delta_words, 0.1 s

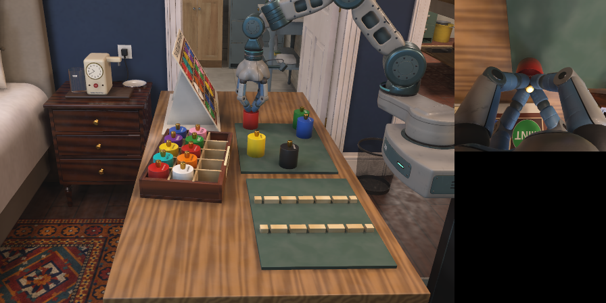R 91 502 1408, 0 100 0, -68 0 -73, 8, tips 0 -15 156, 13 0 155, 0 13 156, -14 0 156. Base. Camera 585, 1 43 90, 100 -2 0

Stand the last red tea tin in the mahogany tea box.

R up 15 close 8t500508496i487500493m500486492r514500492 B500500500
